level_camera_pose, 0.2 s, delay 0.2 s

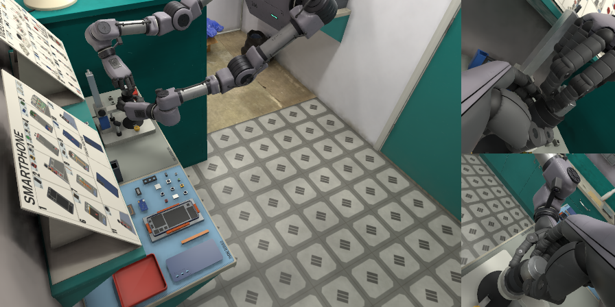R -381 807 1081, -2 100 -2, 74 0 -67, 31, tips 15 23 124, 22 70 125, 5 69 126, -11 40 66, -27 37 59. L -378 849 1074, -47 23 85, 88 3 48, 37, tips 15 -21 124, 23 -74 125, 5 -74 125, -12 -43 56, -28 -40 51. Base. Camera 1857, 4 73 68, 100 -5 0
R405702520498600498574500433031t500500500i500500500m500500500r500500500l500500500 L405712519453523585588503548037t500500500i500500500m500500500r500500500l500500500 B500500500

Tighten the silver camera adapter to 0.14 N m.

R405702521498600498574500433015t500512498i500495499m500495498r500500497l500500497 L405712519453523585588502548023t503469490i500513498m500516495
